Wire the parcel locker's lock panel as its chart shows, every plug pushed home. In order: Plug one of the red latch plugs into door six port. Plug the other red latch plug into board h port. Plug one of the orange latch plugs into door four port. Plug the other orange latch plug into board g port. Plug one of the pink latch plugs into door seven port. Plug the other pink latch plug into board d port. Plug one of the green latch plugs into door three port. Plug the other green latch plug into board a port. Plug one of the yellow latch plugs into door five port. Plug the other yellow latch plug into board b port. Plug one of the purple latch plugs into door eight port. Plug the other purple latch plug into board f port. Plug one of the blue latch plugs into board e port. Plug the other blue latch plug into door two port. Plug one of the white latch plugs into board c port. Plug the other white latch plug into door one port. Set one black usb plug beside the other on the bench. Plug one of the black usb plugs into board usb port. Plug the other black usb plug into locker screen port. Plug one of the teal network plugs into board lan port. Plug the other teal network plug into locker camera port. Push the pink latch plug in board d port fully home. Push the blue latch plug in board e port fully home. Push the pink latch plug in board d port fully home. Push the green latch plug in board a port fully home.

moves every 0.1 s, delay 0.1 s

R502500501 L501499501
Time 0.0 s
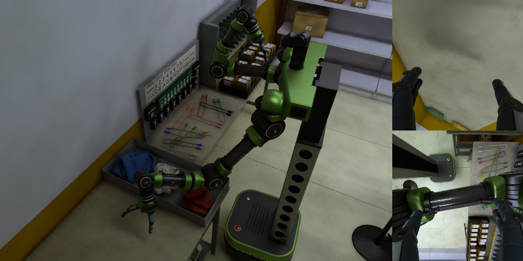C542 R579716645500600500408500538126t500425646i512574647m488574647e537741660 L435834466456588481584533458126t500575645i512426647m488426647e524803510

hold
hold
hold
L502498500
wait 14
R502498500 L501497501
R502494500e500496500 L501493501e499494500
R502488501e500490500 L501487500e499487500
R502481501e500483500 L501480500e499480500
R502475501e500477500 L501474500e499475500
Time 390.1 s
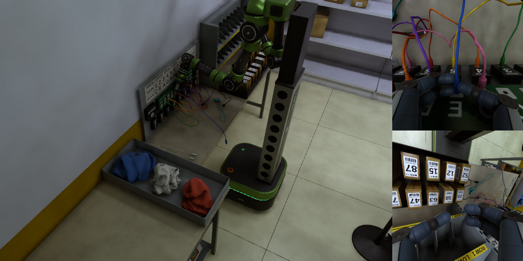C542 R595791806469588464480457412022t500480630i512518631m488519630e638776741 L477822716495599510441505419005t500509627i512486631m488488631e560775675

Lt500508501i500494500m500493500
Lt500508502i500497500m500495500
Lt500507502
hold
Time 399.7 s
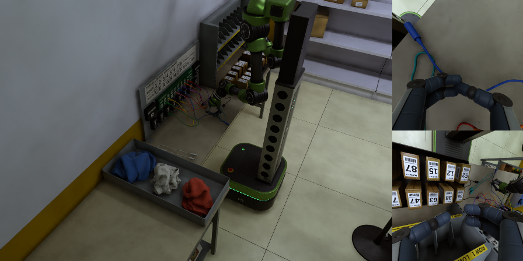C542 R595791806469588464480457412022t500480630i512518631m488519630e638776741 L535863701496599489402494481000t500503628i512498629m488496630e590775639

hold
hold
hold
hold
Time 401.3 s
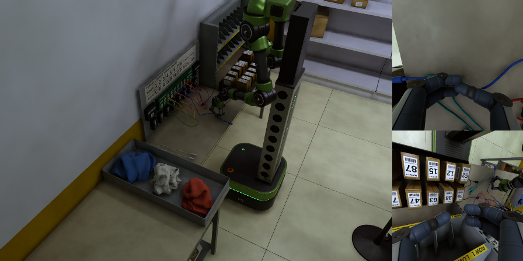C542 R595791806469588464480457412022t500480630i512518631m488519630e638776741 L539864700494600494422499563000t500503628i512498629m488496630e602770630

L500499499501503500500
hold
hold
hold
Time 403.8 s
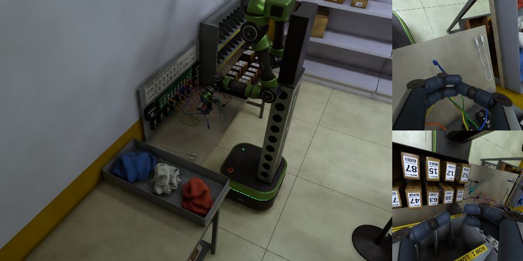C542 R595791806469588464480457412022t500480630i512518631m488519630e638776741 L511829652478589459430457444000t500503628i512498629m488496630e610771644

L481550481491500505500
L488555489497500502500
L494550495508495498500
L497543497520490493500
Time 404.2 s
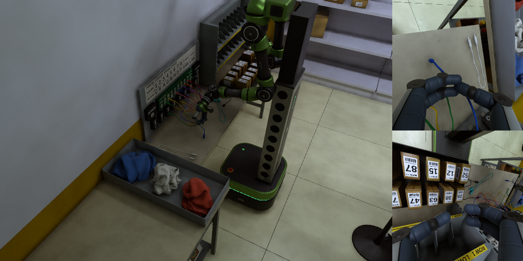C542 R595791806469588464480457412022t500480630i512518631m488519630e638776741 L505843647475585454432451446000t500503628i512498629m488496630e604774650

L498535497528485489500
L498531497533483487500
L498527497534482487500
L497524497532483489500
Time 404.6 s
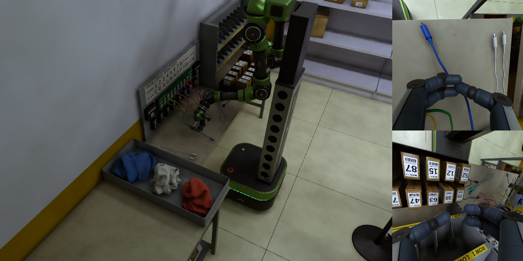C542 R595791806469588464480457412022t500480630i512518631m488519630e638776741 L505857647494599484440484421000t500503628i512498629m488496630e599776658

L497519497527486491500
L498514498520490493500
L500508499513494496500
L500503499506497498500
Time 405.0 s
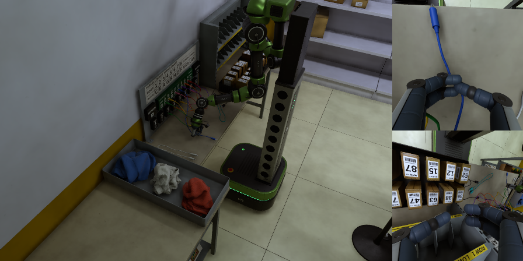C542 R595791806469588464480457412022t500480630i512518631m488519630e638776741 L505862647503600508451509413000t500503628i512498629m488496630e593777661

L501501500
hold
hold
hold
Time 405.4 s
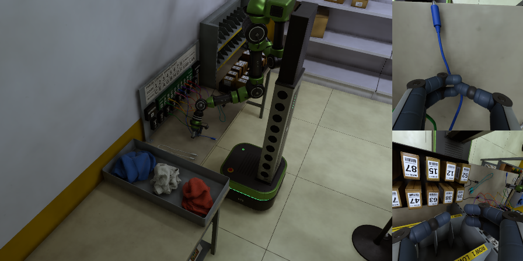C542 R595791806469588464480457412022t500480630i512518631m488519630e638776741 L505863647504599512452512413000t500503628i512498629m488496630e592777662

hold
hold
hold
hold
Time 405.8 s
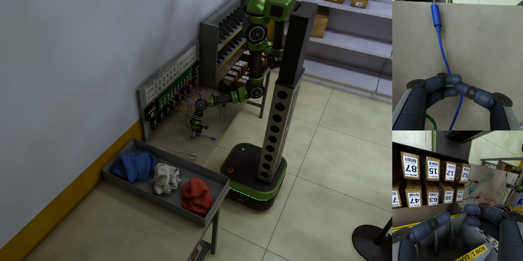C542 R595791806469588464480457412022t500480630i512518631m488519630e638776741 L505863647504599511452512413000t500503628i512498629m488496630e592777662

L496500498
L491501497
L486501495
L484501495
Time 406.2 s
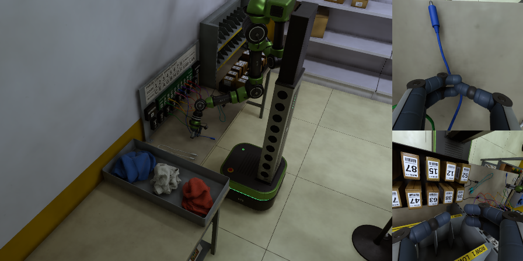C542 R595791806469588464480457412022t500480630i512518631m488519630e638776741 L502863646504599511452512413000t500503628i512498629m488496630e590777661

L484502495
L483501495
L484501495
L485500495
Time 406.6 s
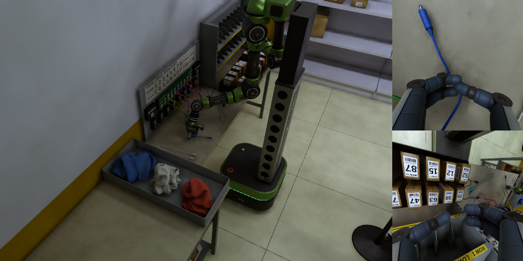C542 R595791806469588464480457412022t500480630i512518631m488519630e638776741 L496864644504599511452512413000t500503628i512498629m488496630e584778661

hold
L495500498
hold
hold
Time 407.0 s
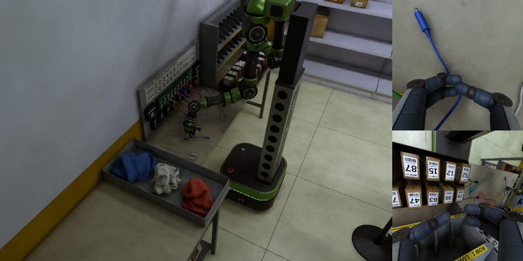C542 R595791806469588464480457412022t500480630i512518631m488519630e638776741 L494864644504599511452512413000t500503628i512498629m488496630e581778661

hold
hold
Lt500495496i500504498m500505497
Lt500508500i500491500m500493499
Lt500523502i500482501m500484500
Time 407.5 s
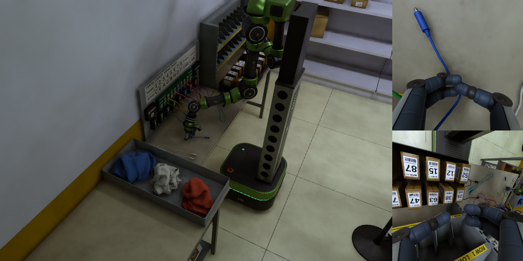C542 R595791806469588464480457412022t500480630i512518631m488519630e638776741 L494864644504599511452512413000t500504627i512497629m488496630e581778661

Lt500527502i500477501m500478501
Li500481501m500481501
Li500486500m500486500
Li500492500
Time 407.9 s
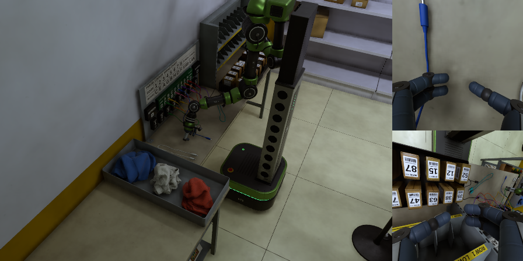C542 R595791806469588464480457412022t500480630i512518631m488519630e638776741 L494864644504599511452512413039t500530630i512474630m488474630e581778661

Lm500496500
hold
hold
L501495500
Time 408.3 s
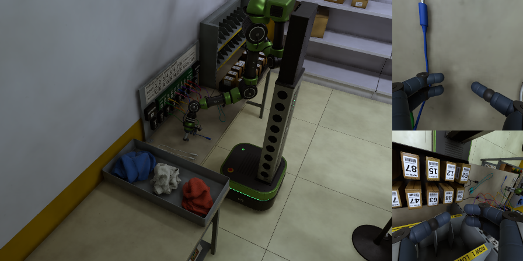C542 R595791806469588464480457412022t500480630i512518631m488519630e638776741 L494864644504599511452512413044t500531630i512470630m488470630e581778661

L502488499
L503477499
L505467498
L505459497
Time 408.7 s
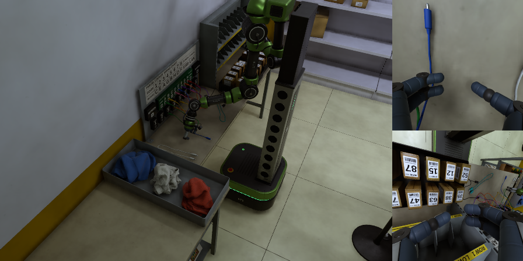C542 R595791806469588464480457412022t500480630i512518631m488519630e638776741 L495858643504599511452512413044t500531630i512470630m488470630e584778661

L506455497
L505457497
L505462498
L504472498
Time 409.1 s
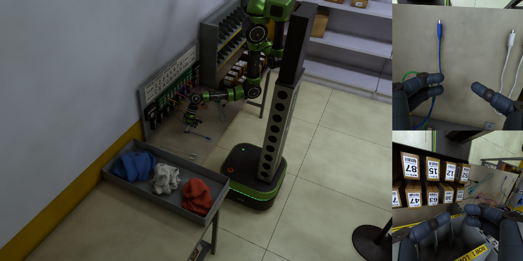C542 R595791806469588464480457412022t500480630i512518631m488519630e638776741 L496843642504599511452512413044t500531630i512470630m488470630e588778662

hold
hold
hold
hold
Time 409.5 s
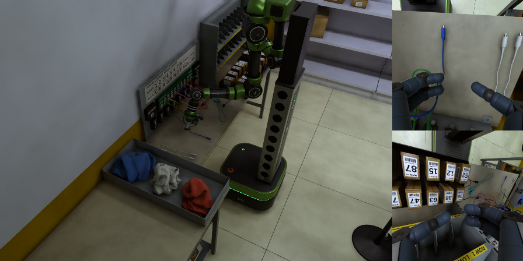C542 R595791806469588464480457412022t500480630i512518631m488519630e638776741 L497840642504599511452512413044t500531630i512470630m488470630e588778662

L500488500t500496500i500504500m500504500
L501476500t500489500i500511500m500511500
L501459500t500497499i500502500m500502500
L502448501501499500500t500498500i500502500m500502500
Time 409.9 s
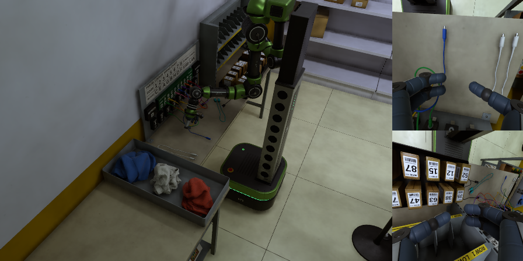C542 R595791806469588464480457412022t500480630i512518631m488519630e638776741 L497834642504599511452512413031t500524629i512476630m488477630e588778662

L505441504504493504500t500499500i500501500m500501500
L509441508508486509500t500493498i500505499m500505499
L516451514514475514500t500497500i500503500m500503500
L519464519520466517500t500499500i500501500m500501500
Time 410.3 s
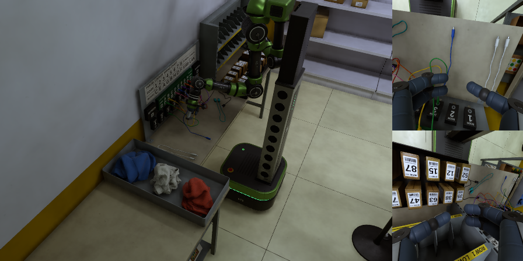C542 R595791806469588464480457412022t500480630i512518631m488519630e638776741 L498816645494598519463515408026t500521628i512478630m488478630e592777662

L515479521524460516500t500496499i500504499m500504499
L506491521526457514500t500499501i500503501m500503501
L495501519527455511500t500497499i500502499m500502499
L486509518528454508500t500501501i500501501m500500501
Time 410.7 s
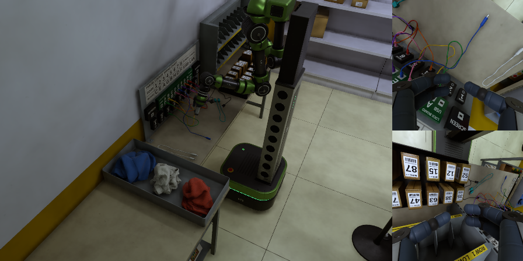C542 R595791806469588464480457412022t500480630i512518631m488519630e638776741 L501811652464587535503538408022t500520629i512481630m488481630e602775665

L483514518528454504500
L483516520528454501500m500500501
L486516523528454499500
L489516528527453496500
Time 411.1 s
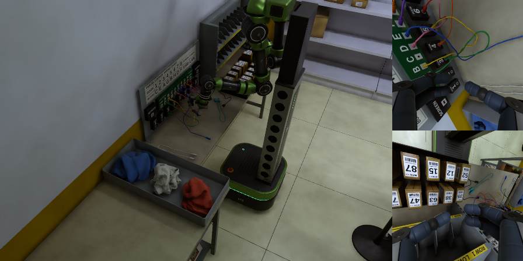C542 R595791806469588464480457412022t500480630i512518631m488519630e638776741 L494815659442574535544564437022t500520629i512481631m488481631e603775665

L495516535527453493500
L500514541526453489500
L509510547525454486500
L517506552523455482500
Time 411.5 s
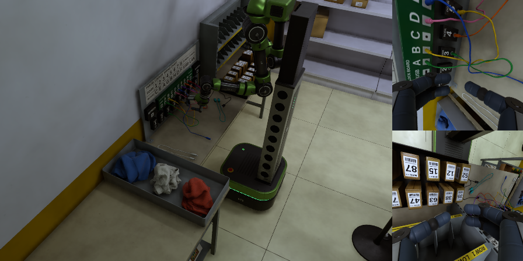C542 R595791806469588464480457412022t500480630i512518631m488519630e638776741 L494820674434572521573568496022t500520629i512481631m488481631e604775661

L530500555521456479500
L541494553518458476500
L557487539514465477500
L568481524511471479500
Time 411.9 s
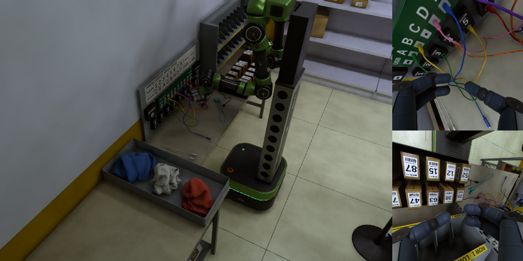C542 R595791806469588464480457412022t500480630i512518631m488519630e638776741 L505819688445583508578548539022t500520629i512481631m488481631e605774654

L576476511508476481500
L577474505506477480500
L570480509504475475500
L558491517501471469500
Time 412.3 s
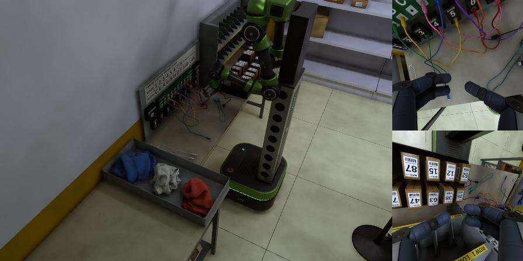C542 R596791806469588464480457412022t500480630i512518631m488519630e638776741 L530812692464593502572527564022t500520629i512481631m488481631e615770645

L541508523497468463500
L527526525493469462500
L516545521493476469500
L511559515494485479500
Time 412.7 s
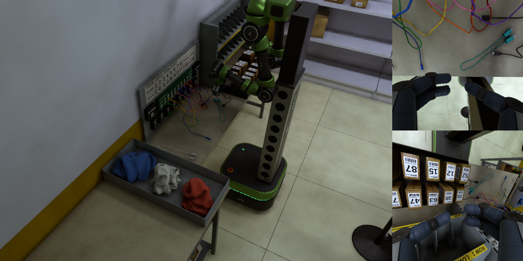C542 R595791806469588464480457412022t500480630i512518631m488519630e638776741 L542819699504599491553506584022t500520629i512481631m488481631e604773646

L507564508
L505561502499497496500
L502551500
L501540499
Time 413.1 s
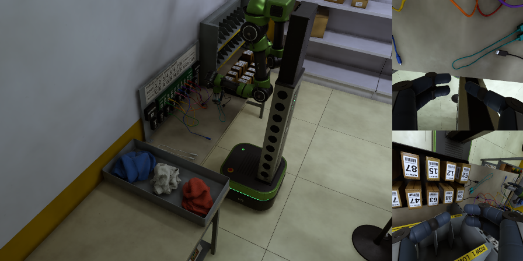C542 R595791806469588464480457412022t500480630i512518631m488519630e638776741 L544840701514598488548504588022t500520629i512481631m488481631e601775648

L500525499
hold
hold
L501501500
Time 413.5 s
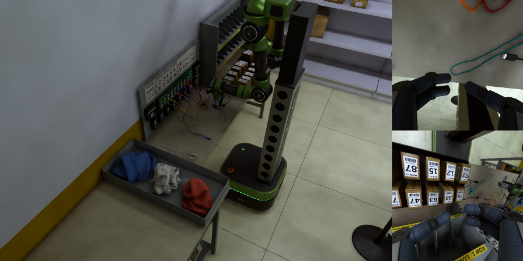C542 R595791806469588464480457412022t500480630i512518631m488519630e638776741 L544845701514598488548504588022t500520629i512481631m488481631e600775648

hold
hold
R501497500 L501497499
R500491500e500491500 L500491499e500491500
R500482500e500482500 L500482500e500482500
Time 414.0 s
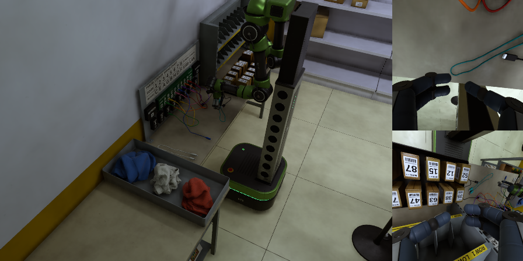C542 R595790806469588464480457412022t500480630i512518631m488519630e638776742 L544844701514598489548504588022t500520629i512481631m488481631e601774648

R500474499e500475500 L500474500e500475500
R501470499e500473501 L501470500e500473500
R501471499e500473500 L501471499e500473500
R501477499e501474498 L501477499e499475500
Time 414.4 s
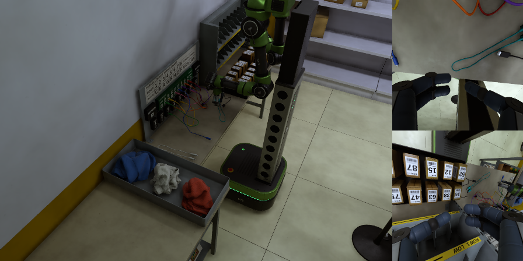C542 R595781806469588465480457412022t500480630i512518631m488519630e638768742 L544835701514598489548503588022t500520629i512481631m488481631e601766648

Re501483498
L500494500
hold
hold
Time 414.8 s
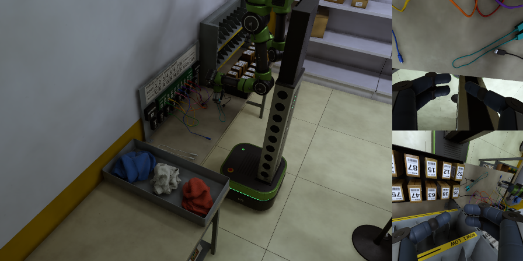C542 R595778806469588464480457412022t500480630i512518631m488519630e639763741 L544832701514598489548504588022t500520629i512481631m488481631e600762648

hold
hold
R501499500 B499503500
B498513500
B496526499
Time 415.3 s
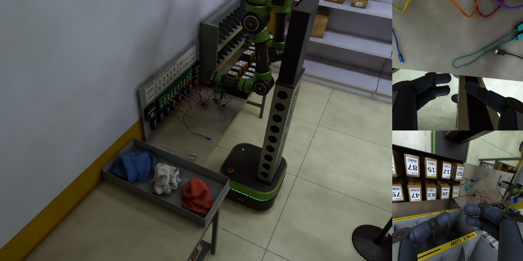C542 R595778805469588464480457412022t500480630i512518631m488519630e638763739 L543832700513598488548504588022t500520629i512481631m488481631e600762646

B495538499
B493547499
B492555499
B491559499
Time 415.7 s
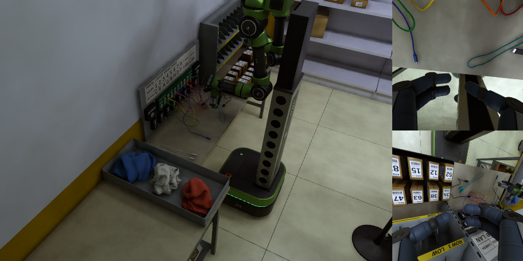C542 R588778785469588465480457412022t500480630i512518631m488519630e631763720 L536832680514598489548503588022t500520629i512481631m488481631e593762627

B491559499
B491557499
B492552499
B493545499
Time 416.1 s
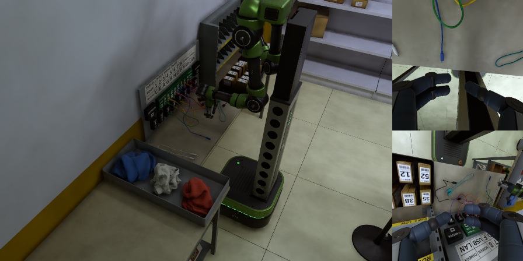C542 R580777761469588465479458412022t500480630i512518631m488519630e623763696 L527832656514598489549503587022t500520629i512481631m488481631e584762603

B495535499
B497524500
B498511500
hold
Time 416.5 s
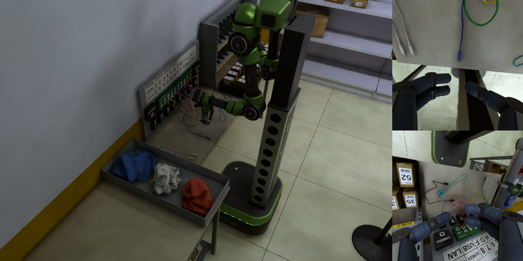C542 R576777750469588465479458412022t500480630i512518631m488519630e618763686 L523832645514598489549503587022t500520629i512481631m488481631e580762592

hold
hold
hold
hold
